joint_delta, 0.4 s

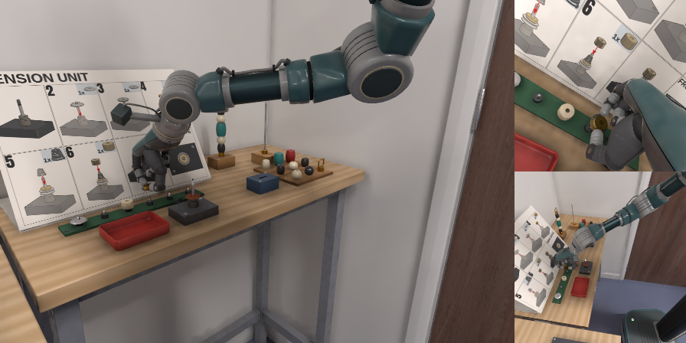R joints 25 30 -44 80 11 -55 54, 585 -171 888, 0 4 -100, 98 -19 -1, 12, tips 18 27 107, 18 65 109, 6 44 68, -10 41 60, -21 40 54. Torso joints 914. Base. Camera 26 254 1154, 54 -78 -31, -82 -57 2

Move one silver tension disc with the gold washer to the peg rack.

R496490499477488520503488t499502499i501495498m500500500r500500500l500500501 B500500500
